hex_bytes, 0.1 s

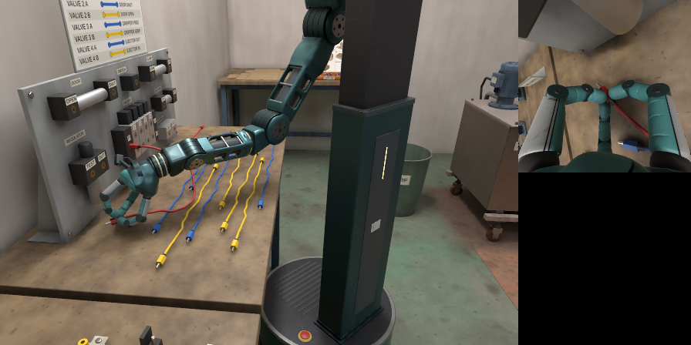R -356 456 735, -57 75 -35, 63 67 39, 9, tips 0 -6 133, 14 8 137, -14 8 137. Base. Camera 1290, -1 42 91, 100 2 0

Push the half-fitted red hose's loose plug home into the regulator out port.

8057F67EC800800800FFF800800800800800800800800800800800800
